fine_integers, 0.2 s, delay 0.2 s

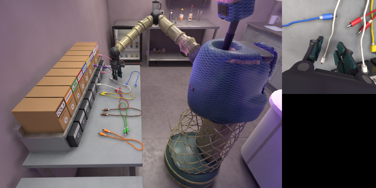R 703 -423 922, 0 0 -100, 73 68 0, 44. Base. Camera 675 780 1637, -12 -78 -61, -99 15 1
70299,-42319,92238,-12494,-28814,-40,4386,0,0,0

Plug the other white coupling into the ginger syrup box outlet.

70411,-42562,91774,-12510,-28867,-68,4383,-1,0,5
